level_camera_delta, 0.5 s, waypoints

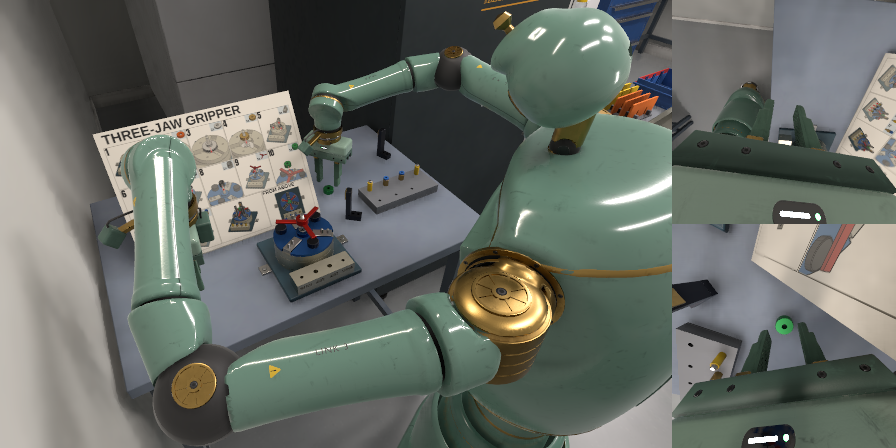R -20 641 894, 0 100 0, -91 0 40, 39. L -229 516 450, 0 100 -1, -37 1 93, 28. Base. Camera 685, 0 67 75, 100 0 0

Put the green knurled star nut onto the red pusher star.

R499526500500500500500 L500500500 B500500500
